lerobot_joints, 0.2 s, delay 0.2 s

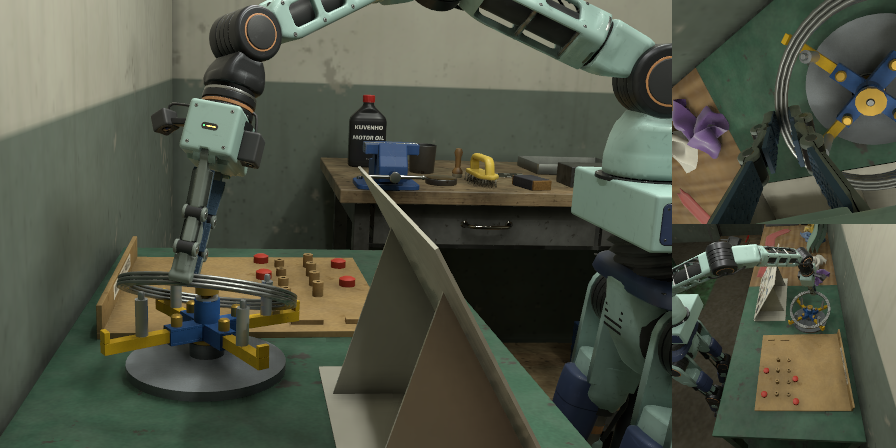R joints 8 62 46 66 -32 46 45, 702 260 1009, 22 34 -91, -20 -90 -39, 14. Torso joints 454. Base. Camera 640 1147 1249, -12 -97 -21, -99 11 4
{"j1.pos": 7.5, "j2.pos": 62.4, "j3.pos": 45.5, "j4.pos": 66.0, "j5.pos": -32.0, "j6.pos": 45.6, "j7.pos": 45.1, "grip.pos": 10, "t1.pos": 453.6, "forward.pos": 0.0, "left.pos": 0.0, "turn_left.pos": 0.0}

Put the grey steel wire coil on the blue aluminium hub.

{"j1.pos": 4.2, "j2.pos": 63.0, "j3.pos": 43.3, "j4.pos": 63.2, "j5.pos": -33.0, "j6.pos": 47.8, "j7.pos": 46.5, "grip.pos": 0, "t1.pos": 453.7, "forward.pos": -0.1, "left.pos": -0.1, "turn_left.pos": 0.0}
